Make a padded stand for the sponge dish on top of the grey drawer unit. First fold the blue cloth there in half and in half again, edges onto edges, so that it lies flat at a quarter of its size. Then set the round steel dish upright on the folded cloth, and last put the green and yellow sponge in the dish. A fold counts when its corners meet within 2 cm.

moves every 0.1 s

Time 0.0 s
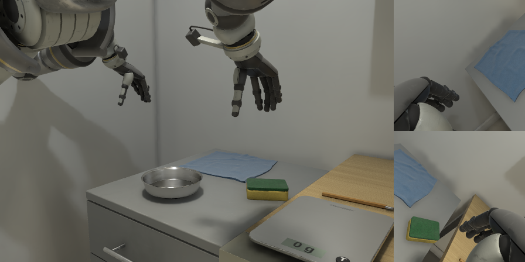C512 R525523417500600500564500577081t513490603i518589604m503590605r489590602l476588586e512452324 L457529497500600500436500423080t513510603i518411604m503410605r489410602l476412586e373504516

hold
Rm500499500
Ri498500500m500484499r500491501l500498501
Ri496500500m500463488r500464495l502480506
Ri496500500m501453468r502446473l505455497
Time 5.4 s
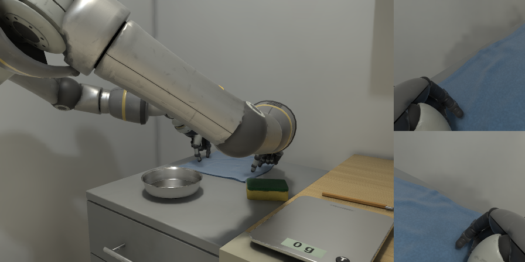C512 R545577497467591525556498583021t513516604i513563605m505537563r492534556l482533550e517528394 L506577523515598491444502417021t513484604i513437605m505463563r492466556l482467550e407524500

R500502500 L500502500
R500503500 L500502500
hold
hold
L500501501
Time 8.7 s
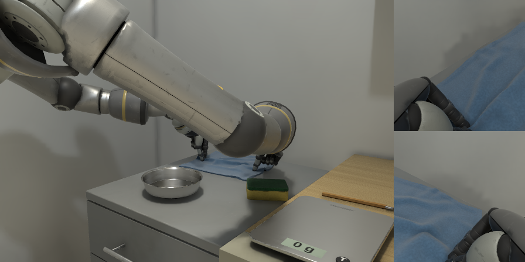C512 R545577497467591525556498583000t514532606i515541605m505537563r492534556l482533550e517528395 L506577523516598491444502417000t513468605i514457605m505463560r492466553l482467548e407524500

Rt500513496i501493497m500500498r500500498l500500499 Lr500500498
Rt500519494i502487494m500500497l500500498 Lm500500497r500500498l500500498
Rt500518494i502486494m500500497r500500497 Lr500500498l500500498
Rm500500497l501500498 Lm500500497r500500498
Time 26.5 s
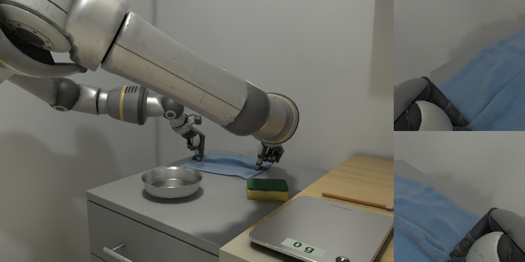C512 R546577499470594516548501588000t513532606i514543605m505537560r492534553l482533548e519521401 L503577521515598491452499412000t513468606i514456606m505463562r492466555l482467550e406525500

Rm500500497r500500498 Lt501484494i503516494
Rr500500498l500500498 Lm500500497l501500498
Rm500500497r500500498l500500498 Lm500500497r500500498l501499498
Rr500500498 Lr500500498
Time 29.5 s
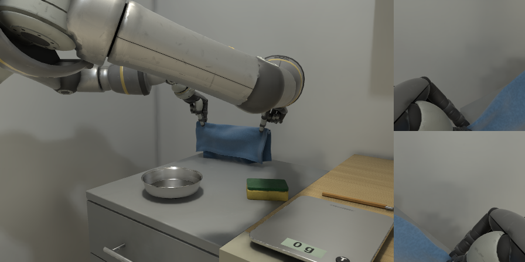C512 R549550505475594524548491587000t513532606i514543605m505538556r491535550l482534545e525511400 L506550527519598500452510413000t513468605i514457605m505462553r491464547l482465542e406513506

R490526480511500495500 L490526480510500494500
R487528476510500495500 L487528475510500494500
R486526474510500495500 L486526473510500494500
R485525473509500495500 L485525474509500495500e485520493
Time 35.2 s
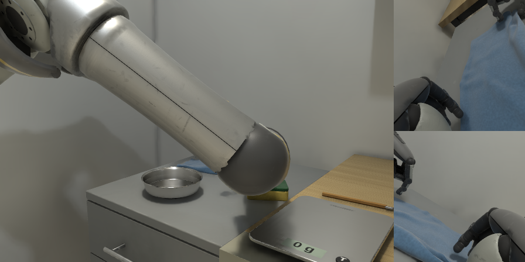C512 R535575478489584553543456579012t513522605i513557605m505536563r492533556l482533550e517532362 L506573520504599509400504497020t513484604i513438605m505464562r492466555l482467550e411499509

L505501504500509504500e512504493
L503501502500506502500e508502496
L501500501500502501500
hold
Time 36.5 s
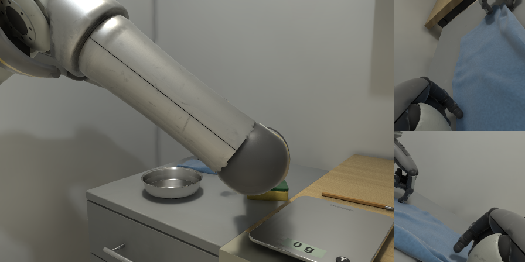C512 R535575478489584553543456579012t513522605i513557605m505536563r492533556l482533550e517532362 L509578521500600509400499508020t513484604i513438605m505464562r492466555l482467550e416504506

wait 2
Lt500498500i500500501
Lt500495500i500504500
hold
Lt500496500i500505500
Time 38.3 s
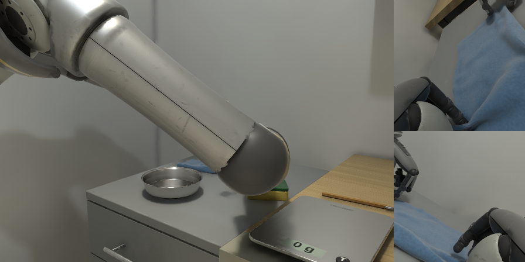C512 R535575478489584553543456579012t513522605i513557605m505536563r492533556l482533550e517532362 L509578521500600509400500508000t513469605i514455606m505464562r492466555l482467550e416504506

Lt500495500i501505499
Lt500494500i501506498
Lt500493499
Lt500494498
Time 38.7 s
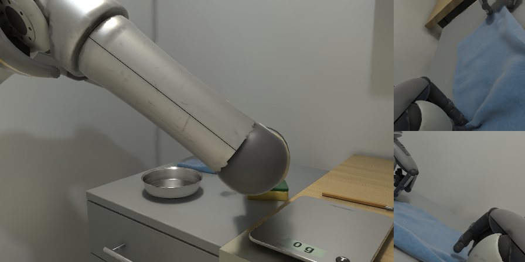C512 R535575478489584553543456579012t513522605i513557605m505536563r492533556l482533550e517532362 L509577521500600509400499508000t512467605i514456606m505464562r492466555l482467550e416503506

Lt501489496i501512496m500500498r500500499l500500499
Lt501485494i502516493m500500497r500500497l501500498
hold
Lm500500497l501500498
Li501515494m500500497r500500498l500500498
Lr500500498l500500498
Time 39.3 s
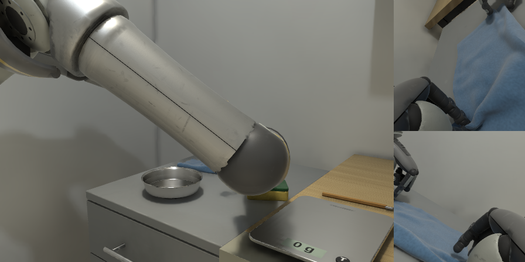C512 R535575478489584553543456579012t513522605i513557605m505536563r492533556l482533550e517532362 L509577521500600509400499508000t511467605i516457606m505464558r492466552l483467547e416503506

Lm500500497r500500498l500500498
Lr500500498l500500498
L497498500m500500498r500500498
L495492499m500499498r500500498l500499498
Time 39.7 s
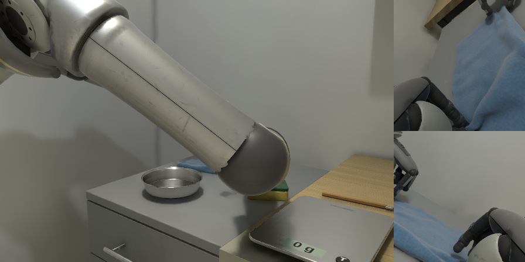C512 R535576478489584553543456579012t513522605i513557605m505536563r492533556l482533550e517532362 L508577521500600509400499508000t510468605i514458605m506464555r492466550l482467545e415503506

L495488498r500499498
L496488497
L498493498m500499499l500499499
Lr499499499
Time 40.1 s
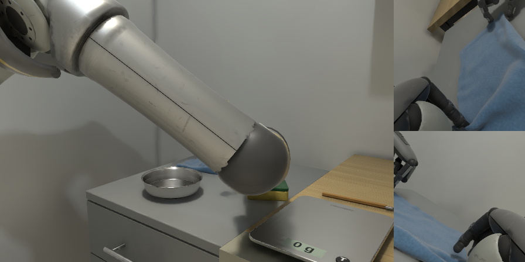C512 R535575478489584553543456579012t513522605i513557605m505536563r492533556l482533550e517532362 L507573520500600509400499508000t510468605i514458605m506462553r492466548l482466543e413499508

hold
Ll500499500
Rt500499500i500501500 Lr500499500
R497494500t500496500i500505500
R494486500t500492500i500508500
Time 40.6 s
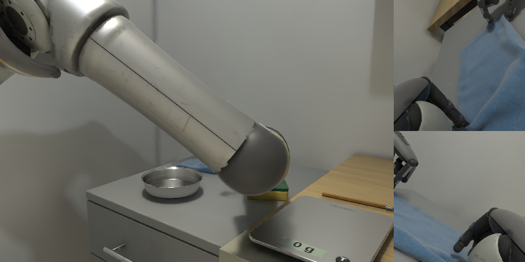C512 R535575478489584552543456579013t513521605i513557605m505536563r492533556l482533550e517532362 L507573520500600509400499508000t510468605i514458605m505462553r491465547l482465543e413499509

R494487501497500501500t500491500i499509500
R494494503493500503500
R494499505491500504500t500497500
R492501506491499505500i500501500
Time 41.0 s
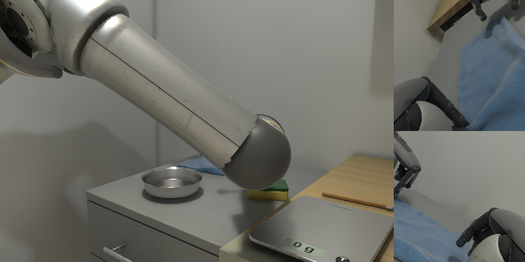C512 R532571479487587547544463582026t513512605i512566605m505536563r492533556l482533550e518530363 L507573520500600509400499508000t510468605i514458605m505462553r492464547l482465543e413499508

R491500507491499505500
R490500508490500505500
R490500508490500505500
R490500508491499505500
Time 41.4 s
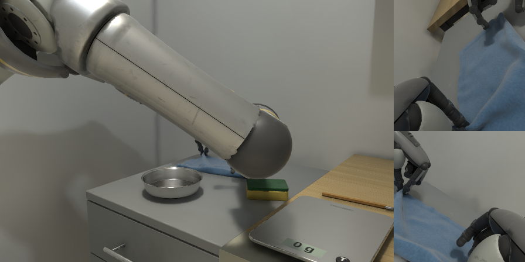C512 R528571482480592534546478586027t513512605i512567605m505536563r492533556l482533550e520528370 L507573520500600509400499508000t510468605i514458605m505462553r492464547l482465543e413499508

R491500507491499505500
R491500506491499505500
R494500505491500504500
R496501504492500504500
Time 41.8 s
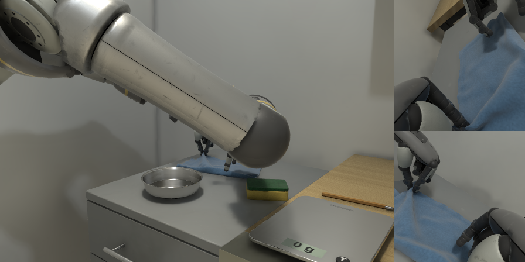C512 R524571484472594520546495589027t513512605i512567605m505536563r492533556l482533550e521527376 L507573520500600509400499508000t510468605i514458605m505462553r492464547l482465543e413499508

R496505504495500503500
R495509503
R496512502
R498512501
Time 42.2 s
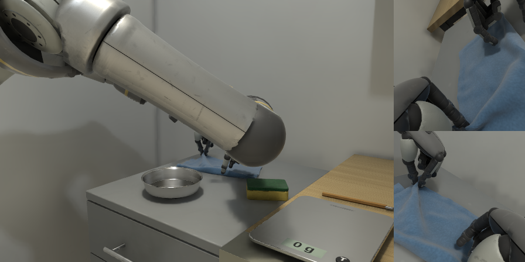C512 R522575486470594516546500589027t513512605i512567605m505536563r492533556l482533550e520528379 L507573520500600509400499508000t510468605i514458605m505462553r492464547l482465543e413499508

R500509500
hold
hold
hold
Rt500503500i500497500
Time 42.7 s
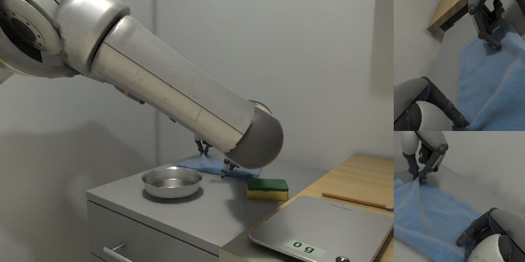C512 R522577486470594516546500589027t513512605i512567605m505536563r492533556l482533550e520528380 L507573520500600509400499508000t510468605i514458605m505462553r492464547l482465543e413499508

Rt500505500i500495500
Rt500505500i500495500
Rt500505500i500495500
Rt500505500i500494500
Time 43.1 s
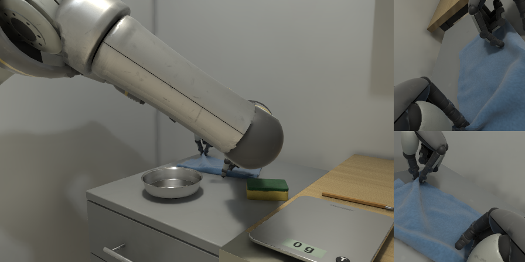C512 R522577486470594516546500589018t513518605i513561606m505536563r492533556l482533550e520529380 L507573520500600509400499508000t510468605i514458605m505462553r492464547l482465543e413499508

Rt500504500i500494500
Rt500504500i500494500
Rt500505500i500494500
Rt500505500i501494500
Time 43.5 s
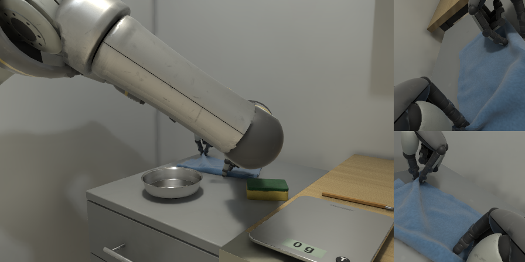C512 R522577486470594516546500589009t513523605i513553606m505536563r492533556l482533550e520529380 L507573520500600509400499508000t510468605i514458605m505462553r492464547l482465543e413499508

Rt500505500i501494500
Rt500505500i501494500
Rt500505500i501494500
Rt500505500i501494500
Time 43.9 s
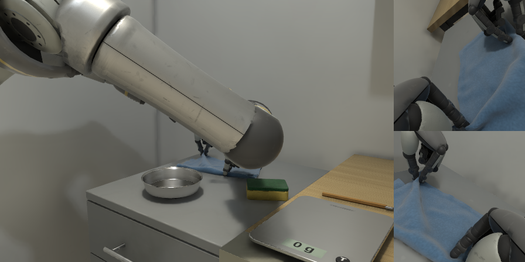C512 R522577486470594516546500589001t513528605i514548606m505536563r492533556l482533550e520529379 L507573520500600509400499508000t510468605i514458605m505462553r492464547l482465543e413499508

Rt500505500i501494499
Rt500506499i501493498
Rt500507499i500494498
Rt500506500
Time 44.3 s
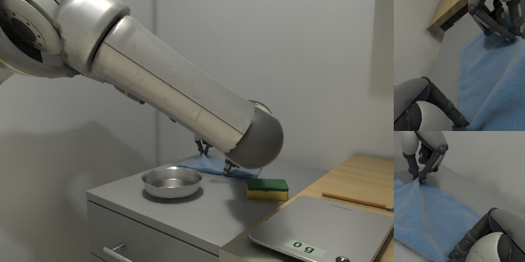C512 R522577486470594516546500589000t513532605i514543605m505536563r492533556l482533550e520529379 L507573520500600509400499508000t510468605i514458605m505462553r492464547l482465543e413499508

hold
Rt500504498i500497499
Rt501510496i502491497m500500499r500500499l500500499
Rt501514495i502487495m500500497r500500497l500500498
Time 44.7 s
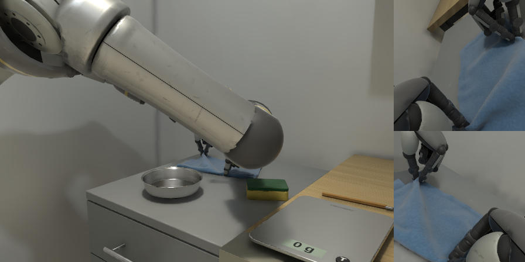C512 R522577486470594516546500589000t512533605i514543605m505536562r492533555l482533550e520529379 L507573520500600509400499508000t510468605i514458605m505462553r492464547l482465543e413499508

Rt502516494i503486494
Rm500500497l501500498
Rm500500497r500500498l501500498
Rr500500498
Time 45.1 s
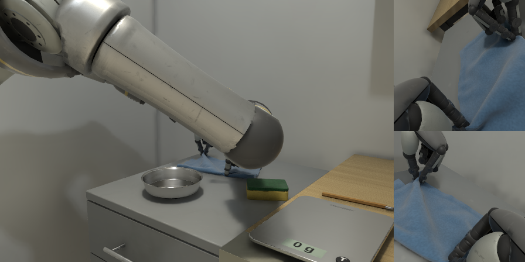C512 R522577486470594516546500589000t511534605i514542605m505537558r492533552l483533547e520529380 L507573520500600509400499508000t510468605i514458605m505462553r492464547l482465543e413499508

Rt503514495m500500497r500500498l500500498
Rr500500498l500500498
R500496501t503513496i502489496
R501487502t502503498i500499499m500500502r500500501l500500501 L500500500500500499500
R504482504500502500500t502489500i499513501m500500505r500501503l500500503 L500500500500500498500
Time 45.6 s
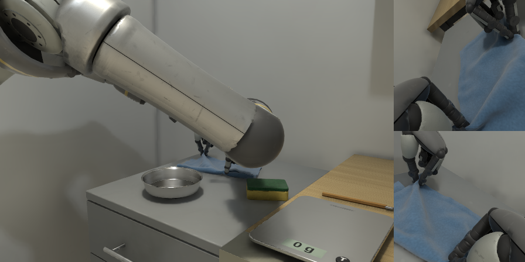C512 R522574486470594516546500589000t511533605i514541605m505536556r492533550l482533545e520528380 L507573520500600509400499508000t510468605i514458605m505462553r492464547l482465543e413500509

R508487506501506501500t502483499i498521500m500500505r500500503 L499500500500500498500
R509495508502511501500t502483500i498522499m500500505 L499500500500500498500
R508499507502515501500t500490500i499513499m500500502r500500502l500500501 L500500500500500498500
R505500505503517501500i500504500m500500501l500500502 L500500500500500497500
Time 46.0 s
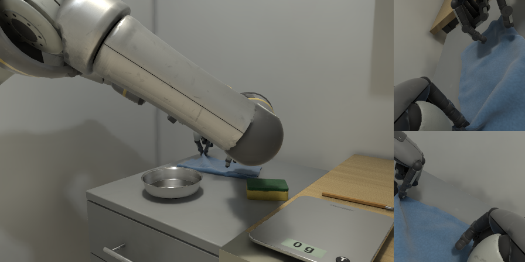C512 R525571489471593521556499583018t513518604i512561605m505536562r492533553l482533548e520528381 L507573520503600509400502508000t510468605i514458605m505462553r492464547l482465543e411500509

R505500504503518501500 L500500500499500497500
R506501505503518501500r500500501 L499500500499500497500
R506502506503517502500 L499500501500500496500
R507502507502517502500 L499500501500500496500
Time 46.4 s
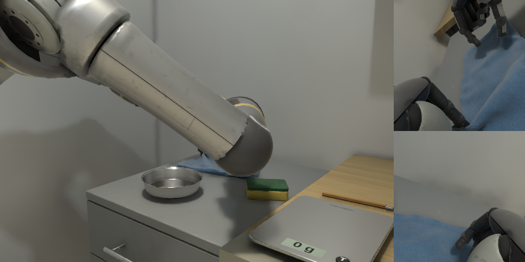C512 R528571492476591533578497563021t512516605i513563605m505536562r492533555l482533550e516533383 L507573520508599508401508508000t510468605i514458605m505462553r492464547l482465543e409501510

R508502507502518501500 L500500500500500496500
R508502508503518501500 L500500500500500496500
R507502509503518501500e495503513 L499500500499500497500
R507503509502517501500e512481515 L499500500499500497500
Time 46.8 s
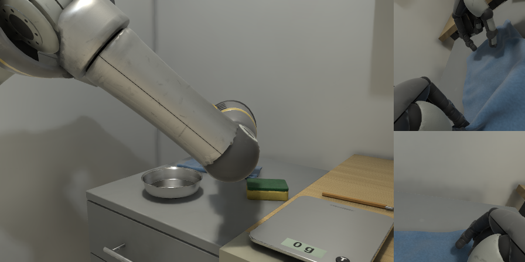C512 R531572495483590541590497543021t512516605i513563605m505536562r492533555l482533550e513536388 L507573520513599508401513508000t510468605i514458605m505462553r492464547l482465543e407502511

R508502508502517501500e523465517 L500501500500500497500
R510502507503518501500e519465519 L500500500500500496500
R509503507503518502500e509475521 L499500500500500497500
R509502508503518502500e502484522 L499500500500500497500
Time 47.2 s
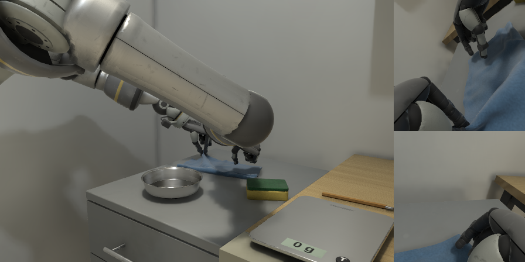C512 R536573499495587548599498514021t512516605i513563605m505536562r492533555l482533550e520523396 L507573520518598507402518508000t510468605i514458605m505462553r492464547l482465543e405503511

R508501508503518502500e497491522
R507502508502517501500e494495522 L500501500500500498500
R506502508502516501500e493498520
R506501506502513501500e493499517 L500500500499500498500
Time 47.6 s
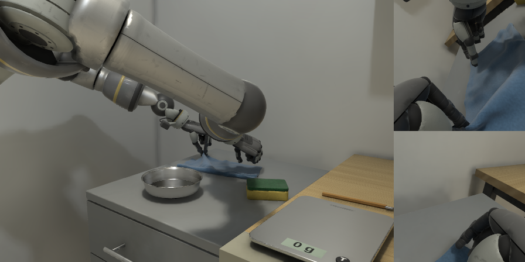C512 R539574503506585552599500488021t512516605i513563605m505536562r492533555l482533550e518520405 L507573520521597507402521508000t510468605i514458605m505462553r492464547l482465543e404504511

R504501504501509501500e495498513 L500500500
R503500503501506500500e497497509 L499500500500500499500
R501501502500503500500
hold
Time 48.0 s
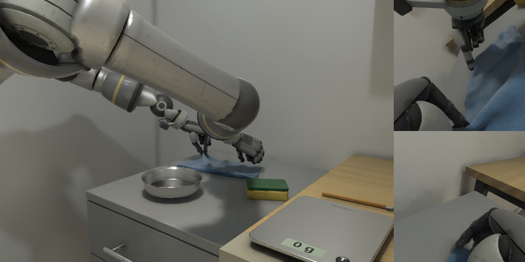C512 R541574504511585552598501479021t512516605i513563605m505536562r492533555l482533550e516520409 L507573520523597507403523508000t510468605i514458605m505462553r492464547l482465543e403505511

R500500500500500500500
hold
R500502499
R500506499
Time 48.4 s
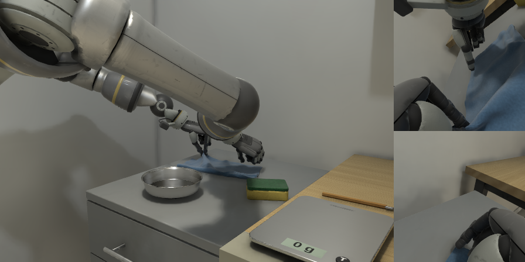C512 R541575504511585552598501478021t512516605i513563605m505536562r492533555l482533550e516520409 L507573520523597507403523508000t510468605i514458605m505462553r492464547l482465543e403504511

R500509499500500499500e499498503
R499510500e499496505
R499508500500500499500e499498504
hold
